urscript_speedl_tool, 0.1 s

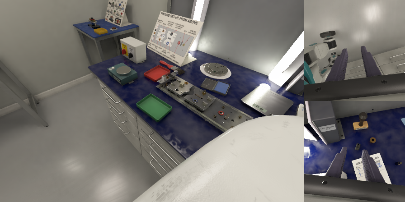R 782 395 446, 55 81 21, 35 0 -94, 40. L -355 305 16, 0 100 0, -54 0 84, 35. Base. Head -34 46. Camera 484, 0 72 70, 100 0 0

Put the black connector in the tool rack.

speedl(in_tool([0.006, -0.001, 0.013, -0.03, 0.04, 0.03]), a=5) # right
rq_move(175) # right
speedl(in_tool([0.000, 0.000, 0.000, 0.00, 0.00, 0.00]), a=5) # left
rq_move(185) # left
set_base([0.000, 0.000, 0.00])
set_head([0.00, 0.00])
